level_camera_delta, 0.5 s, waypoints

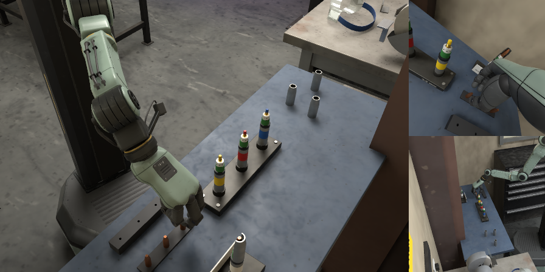R -53 698 484, 0 100 0, 78 0 -62, 23, tips 20 35 148, 30 77 150, 8 77 149, -13 49 78. Base. Camera 767, 0 70 71, 100 0 0

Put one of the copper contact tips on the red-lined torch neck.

R501530502500500500502t500500500i500502500m500502500r500500502 B500500500
